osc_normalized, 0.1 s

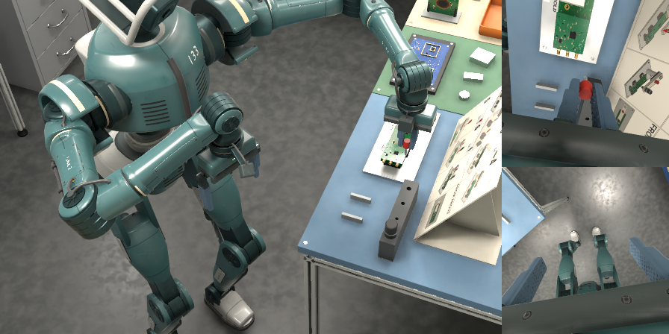R 408 -85 1193, 0 0 -100, 0 -100 0, 110. L 465 395 1000, 0 0 -100, 91 41 0, 17. Base. Camera 1255 -684 2427, -52 40 -75, 66 74 -6

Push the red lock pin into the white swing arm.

[0.000, 0.000, 0.000, 0.000, 0.000, 0.000, -1.00, -0.089, 0.125, 0.019, 0.000, 0.000, 0.000, 0.82, 0.000, 0.000, 0.000]
